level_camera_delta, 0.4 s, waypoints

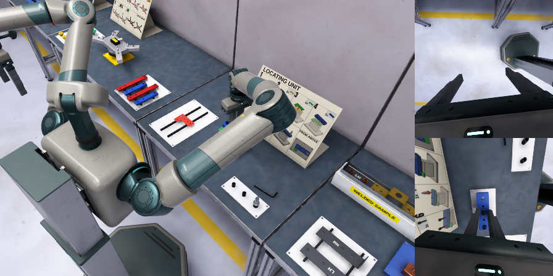R 121 941 936, 0 100 0, -87 0 -49, 24. L -788 754 991, 0 100 0, 78 0 -63, 128. Base. Camera 1069, 0 73 68, 100 0 0

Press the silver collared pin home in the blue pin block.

R515479429500456500500 L500500500500500500500 B500500500
